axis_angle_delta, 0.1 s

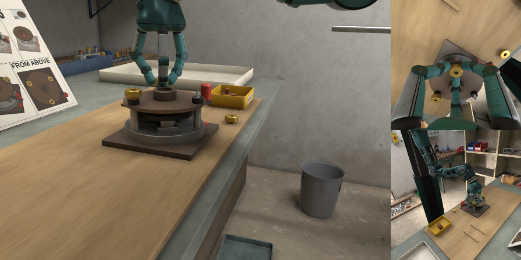R 477 210 114, 0 0 -100, -94 -33 0, 27, tips 0 -22 152, 19 11 152, -19 11 153. Base. Camera 21 681 237, 58 -74 -34, -78 -62 2

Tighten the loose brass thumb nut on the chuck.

position: -0.1 0.0 0.0; rotation: -0.03 -0.01 -1.00 0.8; gripper: 1.0; thumb: 0.0 0.4 0.0; index: -0.2 -0.1 0.0; middle: 0.2 -0.1 0.0
base: 0.0 0.0 0.0
